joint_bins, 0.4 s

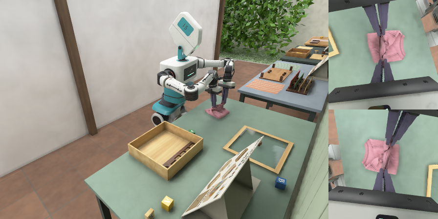R joints 88 23 -82 116 84 -92 19, 379 -20 90, 12 10 -99, 95 -30 9, 4. L joints 88 36 -82 111 92 -87 -33, 420 84 94, 4 -16 -99, -95 30 -9, 6. Torso joints 292. Base. Camera 860 -1332 801, -52 70 -48, 81 59 -3

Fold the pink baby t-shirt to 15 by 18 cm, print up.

135 128 125 127 125 128 130 1 129 128 130 126 124 131 122 14 128 128 128 128
